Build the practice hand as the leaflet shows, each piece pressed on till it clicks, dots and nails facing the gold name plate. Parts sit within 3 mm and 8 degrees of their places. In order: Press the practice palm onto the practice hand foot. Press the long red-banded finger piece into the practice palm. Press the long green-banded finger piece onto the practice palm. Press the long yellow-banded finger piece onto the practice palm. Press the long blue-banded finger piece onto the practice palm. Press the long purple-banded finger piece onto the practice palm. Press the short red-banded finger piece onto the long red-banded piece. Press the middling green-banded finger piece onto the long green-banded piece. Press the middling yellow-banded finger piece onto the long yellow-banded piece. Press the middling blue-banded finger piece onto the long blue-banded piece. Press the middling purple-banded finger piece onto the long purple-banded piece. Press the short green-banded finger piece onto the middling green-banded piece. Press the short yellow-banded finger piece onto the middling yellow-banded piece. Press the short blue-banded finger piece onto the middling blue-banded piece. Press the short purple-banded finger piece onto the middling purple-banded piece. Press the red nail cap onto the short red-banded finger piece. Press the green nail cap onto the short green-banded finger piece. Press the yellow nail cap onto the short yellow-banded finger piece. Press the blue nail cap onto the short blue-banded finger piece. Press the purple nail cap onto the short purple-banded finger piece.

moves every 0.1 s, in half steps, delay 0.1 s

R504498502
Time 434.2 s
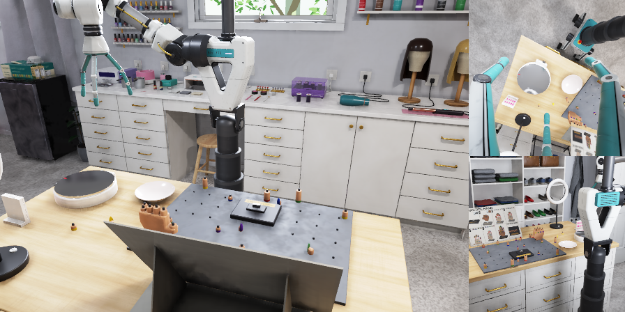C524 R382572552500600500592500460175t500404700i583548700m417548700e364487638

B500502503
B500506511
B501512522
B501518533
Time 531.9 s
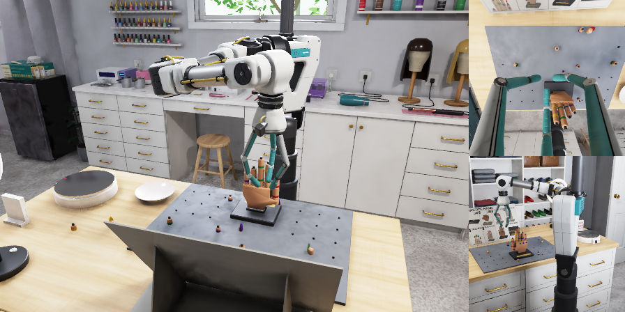C524 R516607447499600500442499581029t500479699i518511699m482510699e451547505

R444576455498550499500
R447582462498548499500
R452592470498546499500
R459600478498540499500
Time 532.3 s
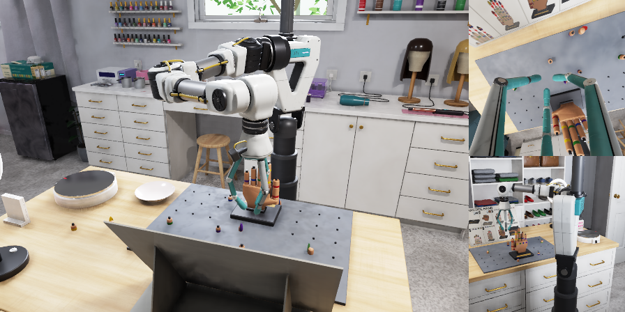C524 R508618439499600500463499593029t500479699i518511699m482510699e450550507

R472594489498528499500
R484578497
R495552502498506499500
R499528502
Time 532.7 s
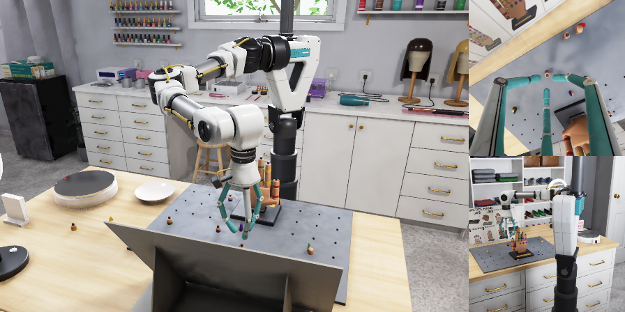C524 R502634436500600500481500598029t500479700i518511699m482510699e449554508

hold
hold
hold
hold
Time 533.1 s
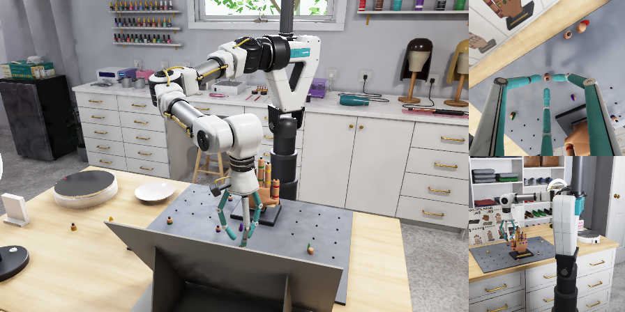C524 R502638436500600500482500598029t500479700i518511699m482510699e449555508

R501510503
R500522504
R500532504
R501534503t500503500i498499500m502499500
R501528503t500505500i496498500m504498500
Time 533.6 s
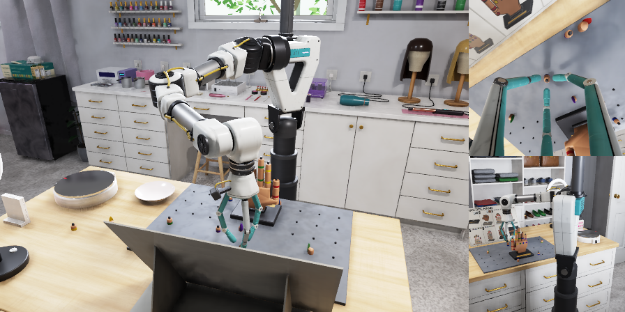C524 R502642436500600500482500598029t500479700i518511699m482510699e450557508

R501520503t500505500i496498500
Rt500505500i496498500m504498500
R501502503t500504500i496498500m504498500
Rt500502500i498499500m502499500
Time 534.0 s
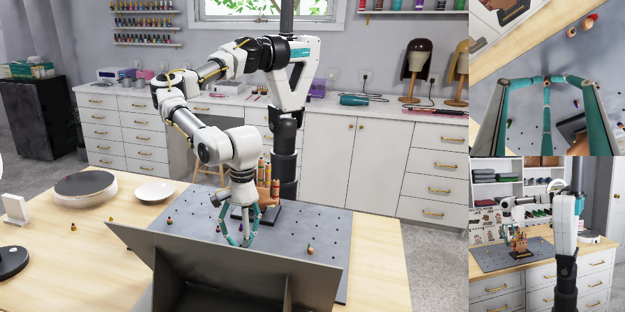C524 R502646436500600500482500598017t500486699i513508699m486508699e450558508

Rt500506498i493496498m507496498
R501494503t500505500i496498500m504498500
R501488503t500500501i500499500m500499500
R501474503t500503499i495496498m505497498
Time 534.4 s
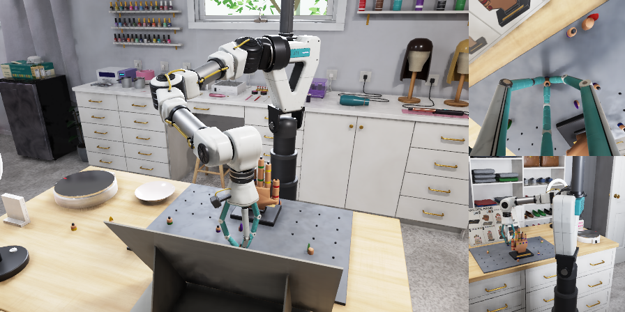C524 R502645436500600500482500598012t500489700i511507700m489507700e450558508

R501460503t500508496i489493495m511494495
R501446503t500511495i487493494m514493494
R500440504m513493495
R503452504t500509497i487493495
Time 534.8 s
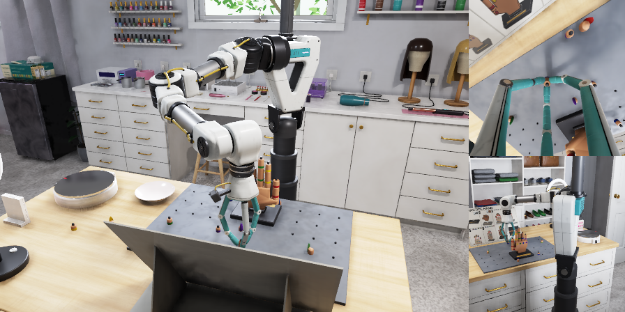C524 R502640436500600500482500598010t500490698i510506699m490506699e449556508

Rm512492495
hold
R501496503
hold
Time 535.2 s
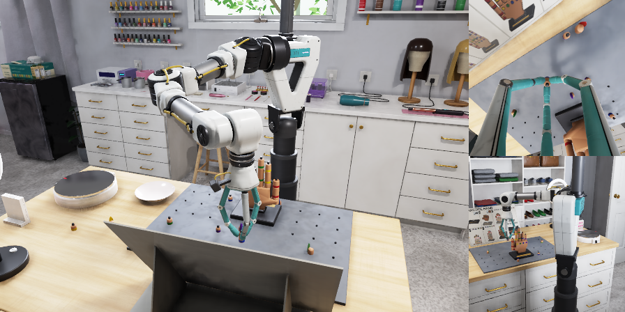C524 R502635436500600500482500598010t500490699i510506699m489506699e449555508

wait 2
R502470510
R504442520
R510410540
R514394564
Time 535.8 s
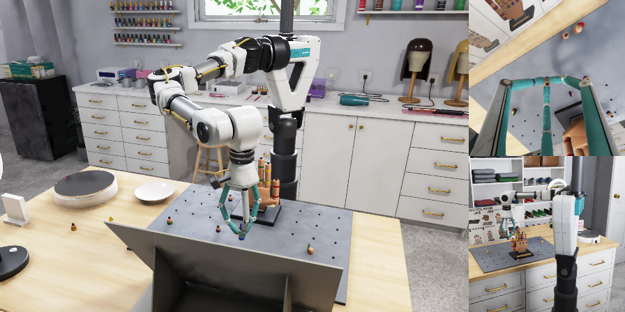C524 R502630437500600500482500598010t500490699i510506699m489506699e447553509

R519390586
R520394603
R523402615
R524408622
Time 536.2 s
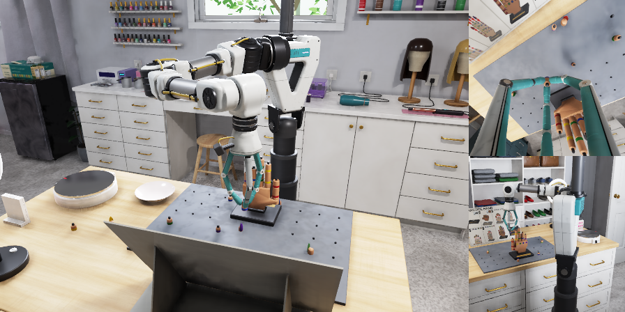C524 R504615448500600499482501598010t500490699i510506699m489506699e442548513

R526418627
R526428632
R528446633i488492495m513493495
R526466626
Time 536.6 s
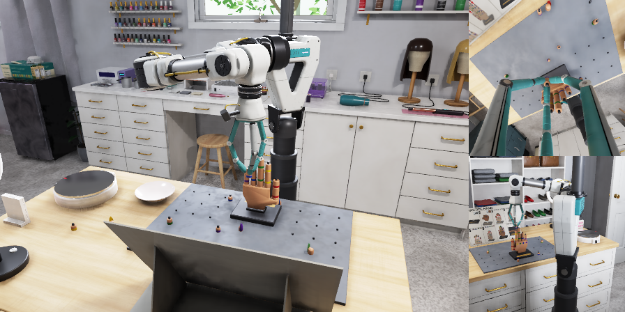C524 R509600471500600498482502598010t500490699i510506699m489506699e435544521

R519496595
R514520560
R507528528
R504522511
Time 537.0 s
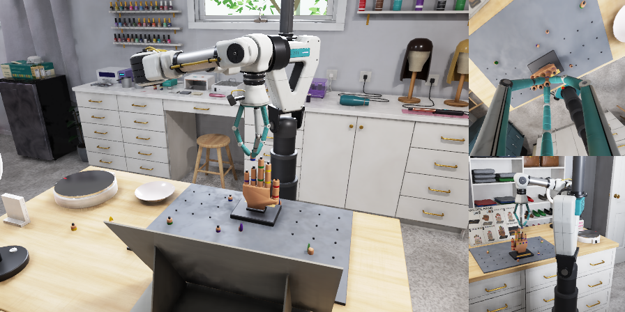C524 R511599485500600499482501598010t500490699i510506699m490506699e433543523

R503510504503500499500
hold
hold
hold
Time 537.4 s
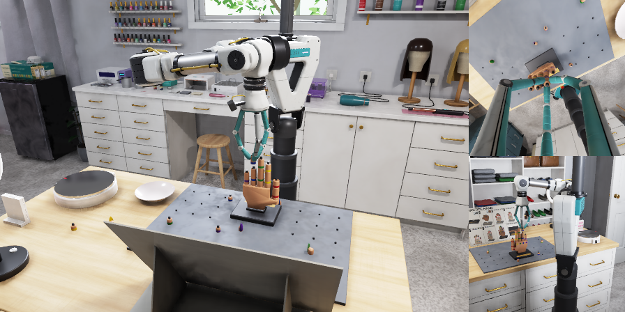C524 R512602486500600500482500598010t500490699i510506699m490506699e433543524

hold
hold
R504502502502500501500
R504506500504500500500
R504510500
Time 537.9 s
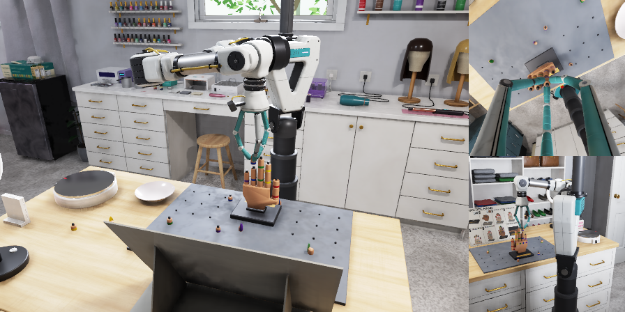C524 R512603486500600501482499598010t500490699i510506699m490506699e433543523

R504512502
R503510504
R503508504
hold
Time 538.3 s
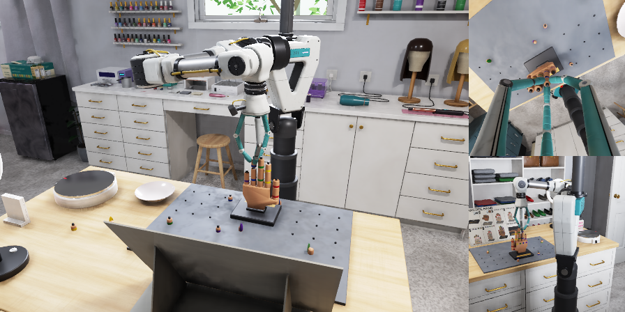C524 R512605486500600502482498598010t500490699i510506699m490506699e434544523

R501500503
hold
hold
hold
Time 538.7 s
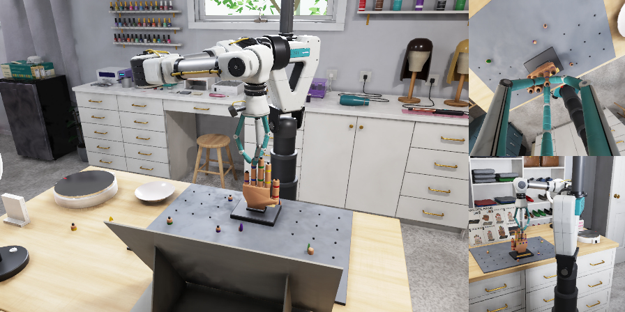C524 R512605486500600502482498598010t500490699i510506699m490506699e433544523

R503500504t500510496i484492493m516491493
R503502504t500516494i478488490m522487490
R503508504i477488490
R503510504i478487490m523487489
R501510503
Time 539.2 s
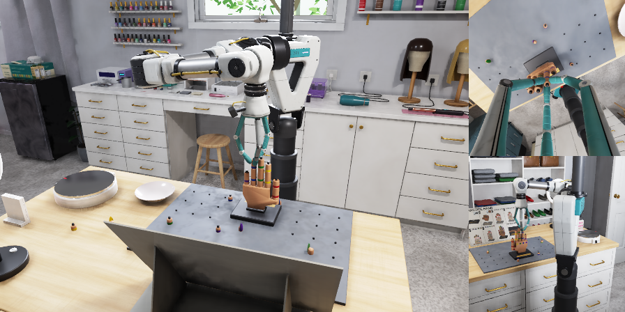C524 R512606486500600502482498598009t500490698i509506698m490506699e433544523

hold
hold
hold
R501502503t500508497i488494495m511493495
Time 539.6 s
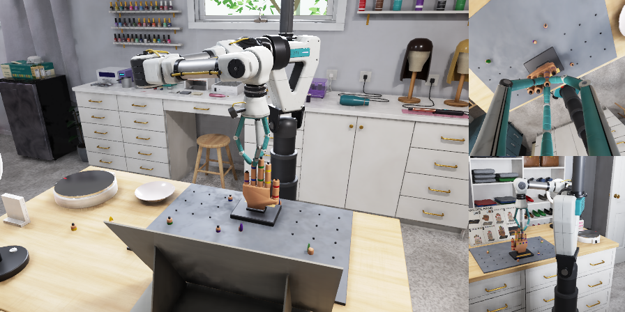C524 R512606486500600502482498598009t500490698i510506698m490506698e433544523

R500498504t500499500i500500501m500500501
Ri501500500m499500500
R503498504t500499500i501501500m499501500
R503498504t500498500i502501500m499501500
R503494504t500498500i502501500m498501500
R501478503t500497500i503501500m498501500
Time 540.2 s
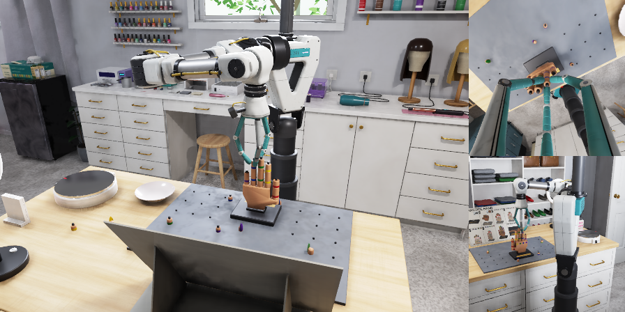C524 R512606486500600502482498598014t500487698i512507699m488507699e433544523

R498458499t500497500i503501500m498501500e497486501
R487444481500496500500t500497500i502501500m498501500
R471444458500490500500t500497501
R452462428500482500500i501501501m498501501
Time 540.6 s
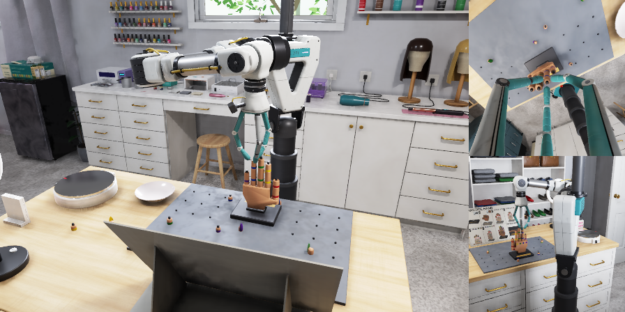C524 R512601485500600502481498598021t500484698i515509699m486508699e434543523

R439484409500474500500t500498501i502501501m498501501
R432508397497466501500
R431524394497462501500t500498500i502501500m498501500
R430538396496460500500
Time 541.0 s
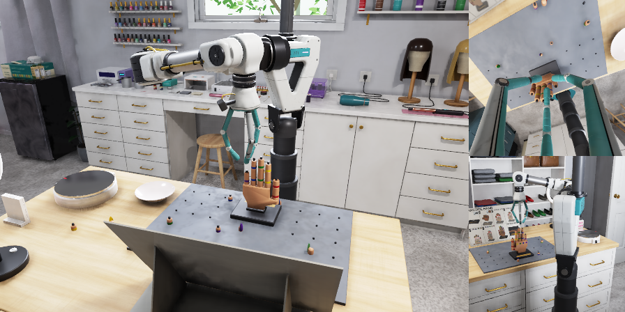C524 R501598469500600503466498594026t500481700i517510700m483510700e434543522

R431546398496462500500
R433552399496462500500
R434558402496462500500
R439566405496460500500
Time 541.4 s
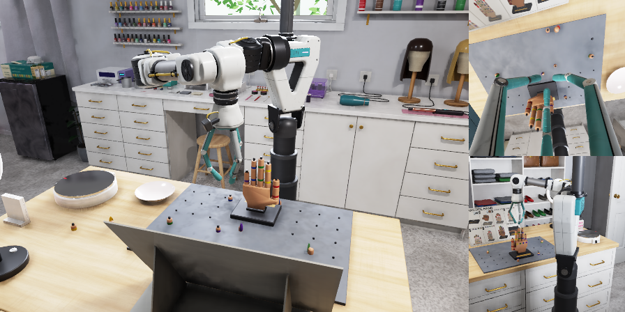C524 R491605454500600502449499586029t500479699i518510700m482510700e435544521

R439572409496460500500
R445580416496462500500
R448588422497466501500e532524471
R460596439496474503500e528522474
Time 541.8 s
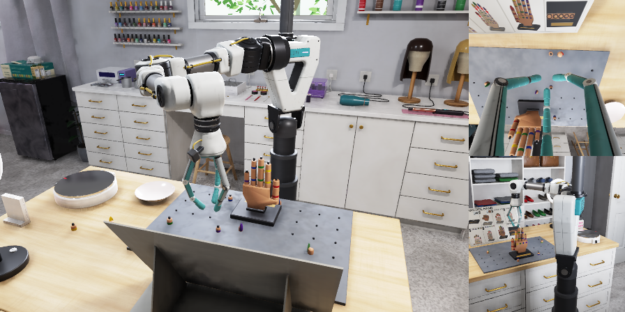C524 R480618436501600501430500571029t500479699i518510700m482510700e441548515

R471600458496482503500e526526477
R484590477
R493572492
R497548501
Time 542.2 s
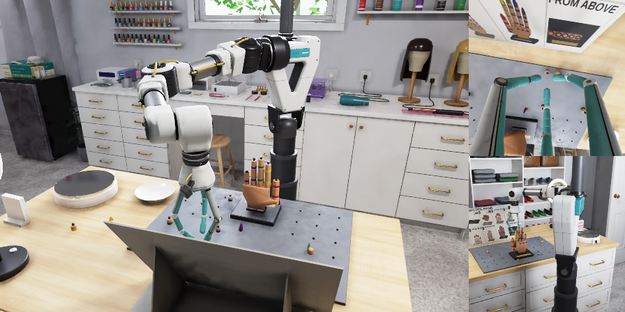C524 R476633429500600501423499564029t500479699i518510700m482510700e444551512

R501526503498500499500
R503510504
hold
hold
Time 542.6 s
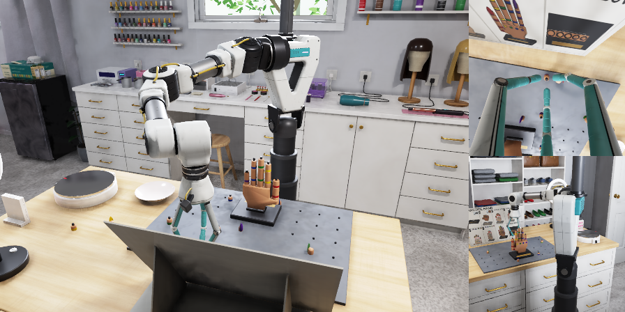C524 R475640429500600500423500563029t500479699i518510700m482511700e444553512

hold
R501508503
R501520503
R501532503
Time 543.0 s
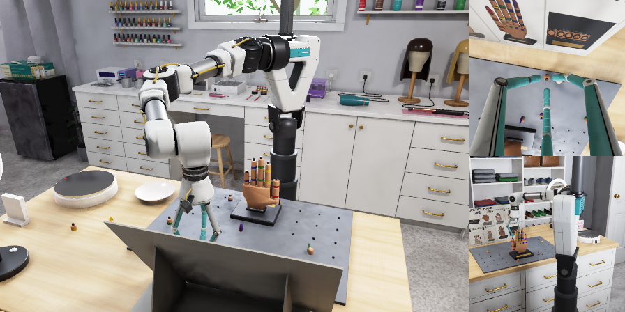C524 R475641429500600500423500564029t500479699i518510700m482511700e444554512

R503534504t500503500i497498500m503498500
R502528505t500505500i495497500m505497500
R502520505t500505500i495497500
Rt500505500i495497500m505497500
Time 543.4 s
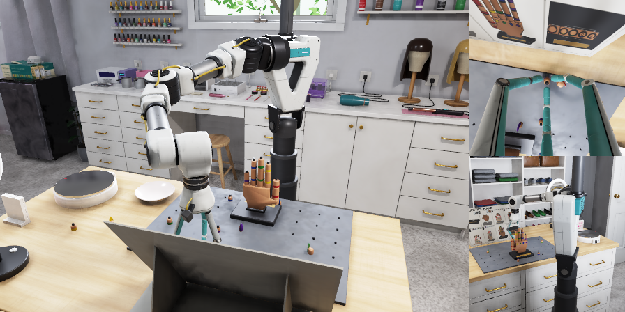C524 R475646429500600500423500563019t500484699i514508700m486508700e445555512

Rt500502499i497498499m503498499
R501498503t500506498i492495497m508495497
Rt500504500i497498500m504498500
R501494503t500499500i499500500m500501500
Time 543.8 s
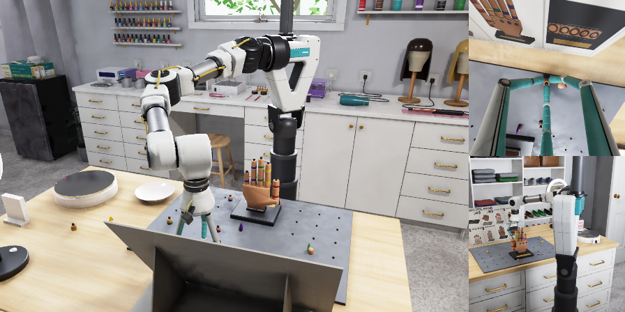C524 R475647429500600500423500563011t500488699i510505699m490505699e445556512

R501488503t500502499i494497498m505497498
R501474503t500507497i489494495m511494495
R501460503m510494496
R501446503
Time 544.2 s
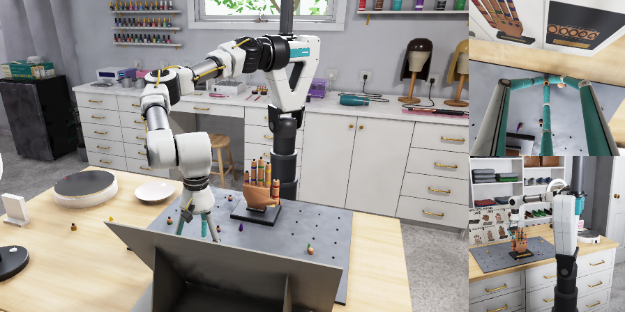C524 R475644429500600500423500564009t500488698i509505699m490505699e445555512

R501440503i491495497
R503452504
hold
hold
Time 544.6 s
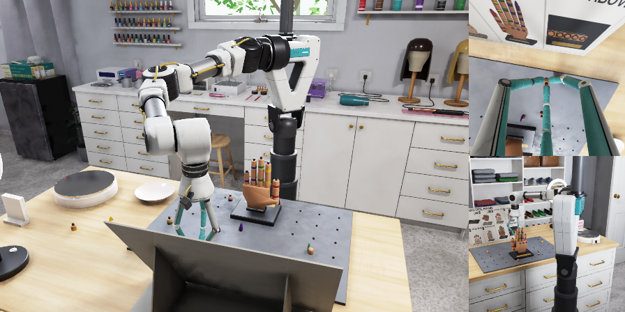C524 R475637429500600500423500564009t500488698i509505699m490505699e444553512

hold
hold
R508476520500502500500
R518456537500506500500
R532432564500514500500
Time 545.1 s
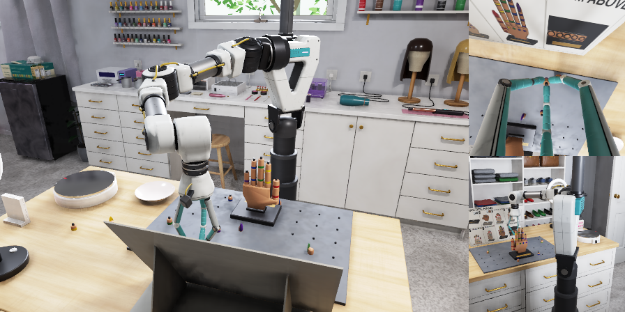C524 R476636429500600500423500564009t500488698i509505699m490505699e444552512

R544418585500524500500
R552412600500534500500
R557412609500542500500
R559414613502544501500i492494496m510496496
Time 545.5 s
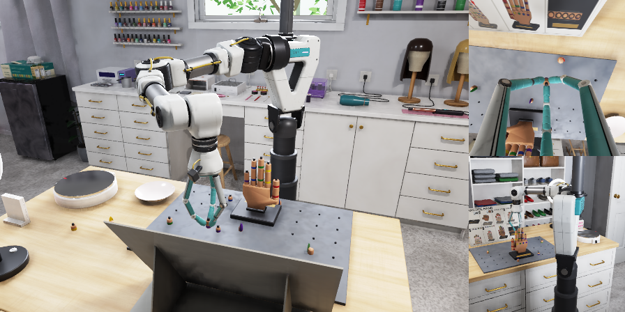C524 R481625440500600499430501572009t500488698i509505699m490505699e437548519

R560418615503546499500
R564422617503546499500
R563426619503546499500
R563432623503546499500i491495496m508495497
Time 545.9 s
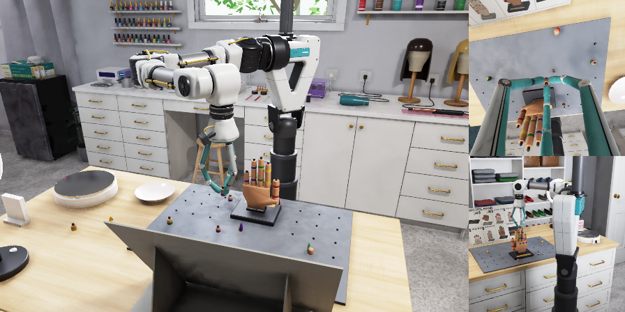C524 R491612458500600499451501587009t500488698i510505699m491505698e432543525

R565440624503544499500
R563462619503538499500
R557486607503530499500
R542518580
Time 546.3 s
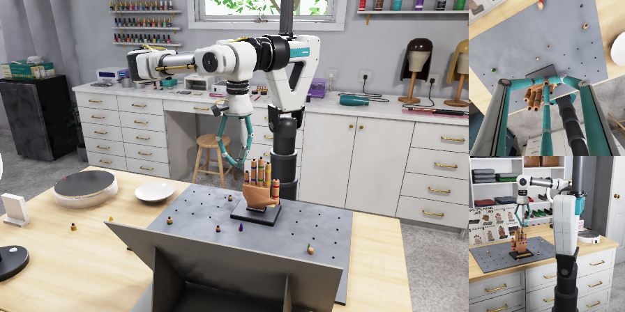C524 R502602480500600499476501597009t500488698i509505698m491505698e429541529

R525538550503510499500
R511538523
R505528509
hold
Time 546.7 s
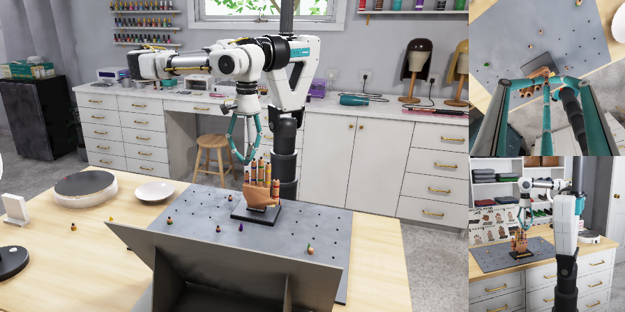C524 R506607488500600500482500598009t500488698i509505698m491505698e429541530

hold
R501498503
hold
hold
R503502504
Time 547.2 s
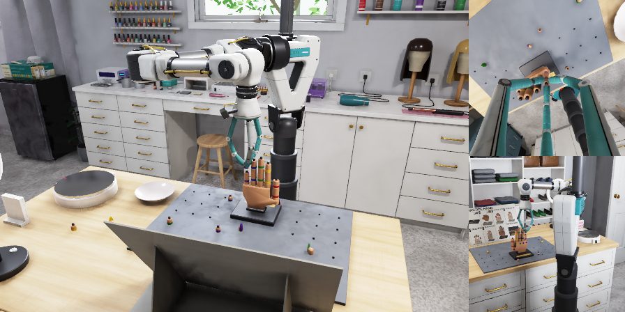C524 R506608488500600500482500598009t500488698i509505698m491505698e429541530

R505506504499500502500
R505510504
R504512502
R503510504
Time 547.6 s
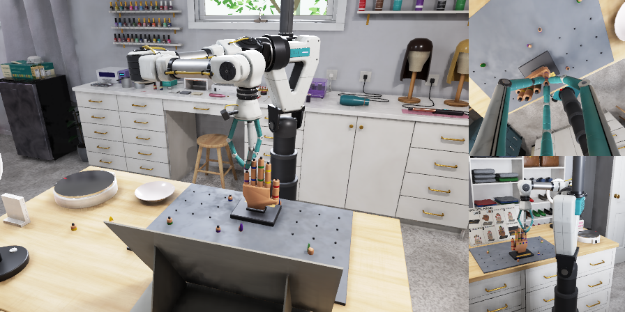C524 R507610488499600500482500598009t500488698i509505698m491505698e429542529

R501508503
hold
hold
hold
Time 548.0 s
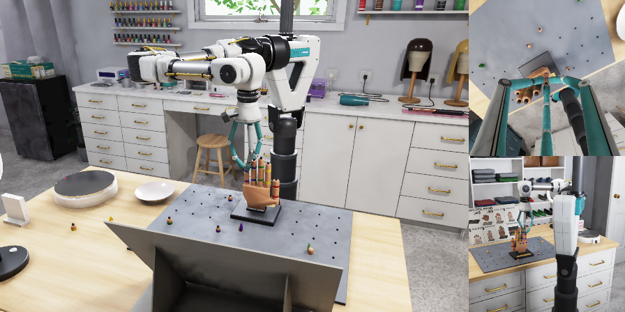C524 R507611488499600500482500598009t500488698i509505698m491505698e429542529

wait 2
R503500504t500512496i486491494m514491494
R503502504t500517494i480487491m520487491
R503508504t500517493i479487490m521487490
R503510504
R503510504
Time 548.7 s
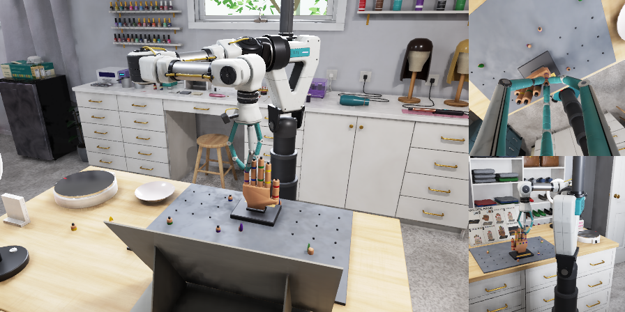C524 R507612488499600500482500598008t500489698i509504698m491505698e429542529

Rt500516494
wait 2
R501502503t500508497i489493496m510494496
R501498503t500499500i500500501m500500501
Ri501501500m499500500
R501498503t500499500i501501500m499501500
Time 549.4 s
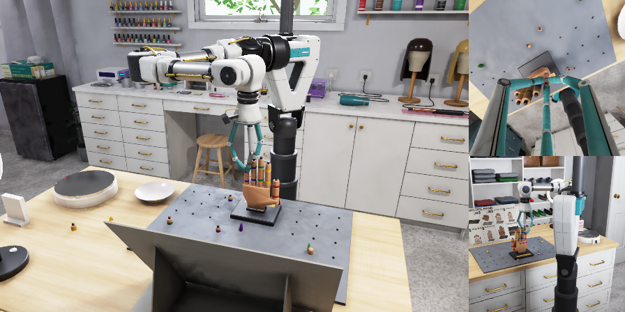C524 R507612488499600500482500598010t500487698i510505699m490505699e429542529

R501498503t500499500i501501499m499501499
R501494503t500498500i502501500m499501500
R501478503m499501500
R496460503i502501500m498501500
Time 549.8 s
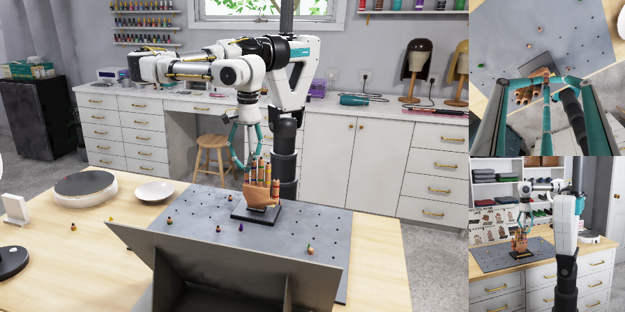C524 R507612488499600500482500598014t500485698i512506698m489506698e429542529

R475444497t500499501i503502501m497502501
R450442489t500498501i503502501m496502501
R416462480t500497501i503502501m497502501
R394488476t500496500i503502500m497502500e459472578
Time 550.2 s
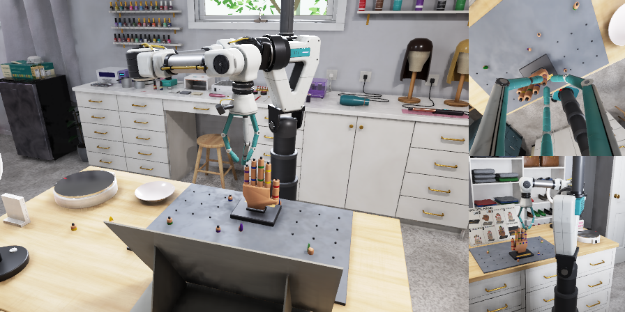C524 R502604487499600500482500598021t500483699i515508699m485508699e428540532

R379514471t500497500m498502500e460474585
R377530470t500497500i503502500m497502500e463480582
R377544470
R380554472
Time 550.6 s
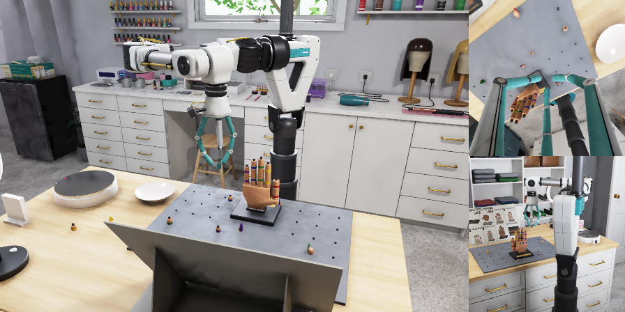C524 R480607481500600500482500598030t500479699i519510699m481511699e421536546

R384564474
R389570473
R395576474
R400584477498500499500
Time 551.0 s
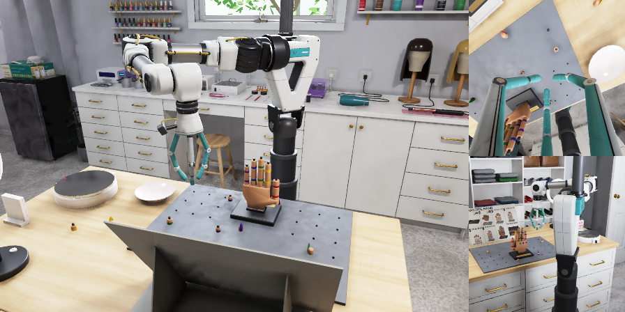C524 R464617476500600501482499598031t500478699i519511699m481511699e419534552

R414590481
R430592484
R453584491
R476570495
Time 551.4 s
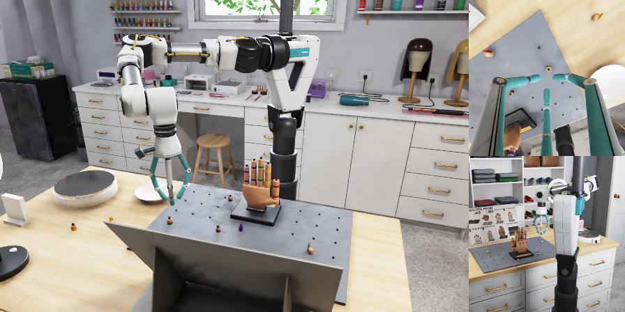C524 R450632473501600501482500598031t500478699i519511699m481511699e418533553

R489546499
R499526502
hold
hold
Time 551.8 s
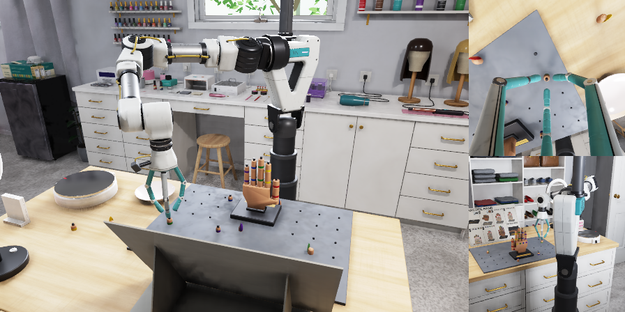C524 R447640472500600500482500598031t500478699i519511699m481511699e419534551

hold
hold
R501508503
R501520503
R503532504
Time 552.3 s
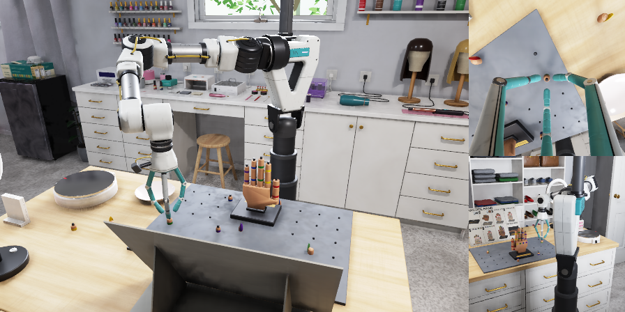C524 R448641472500600500482500598031t500478699i519511699m481511699e419534551

R502534501t500501500i498499500m502499500
R501528503t500507500i496498500m504498500
R501520503t500509500i496498500
R503510504t500504500i496498500m504498500
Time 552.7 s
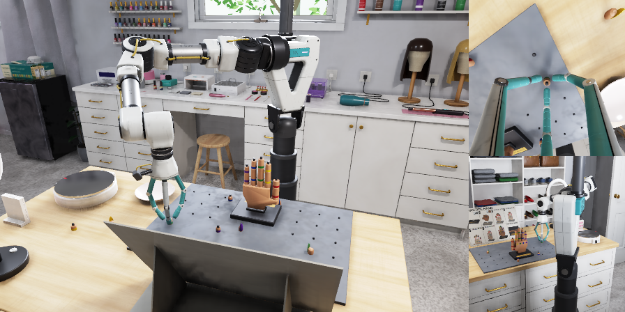C524 R447647472500600500482500598021t500485699i516509699m484509699e420535548

Rt500502500i496498500m504498500
Rm504498500
Rt500503500i496498499m503498499
R501494503t500508498i491495497m508495497
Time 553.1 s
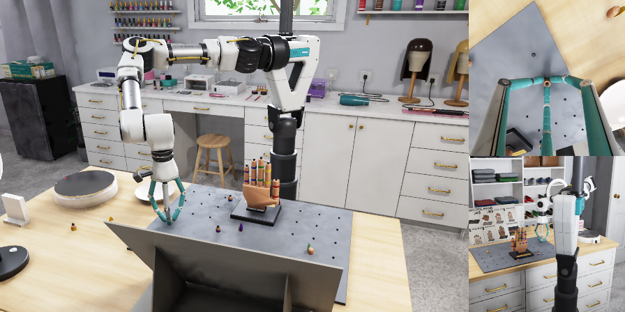C524 R448648472500600500482500598015t500486699i512507699m488507699e420535548

R501488503t500511496i487492494m512492494e498506504
R501474503i488493495m512493495
R503460504
R503446504
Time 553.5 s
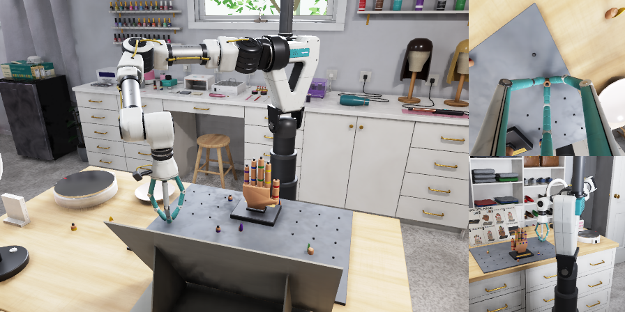C524 R448646472500600500482500598011t500489698i511506699m489507698e420536549

R503442504
R501454503
hold
R501488503
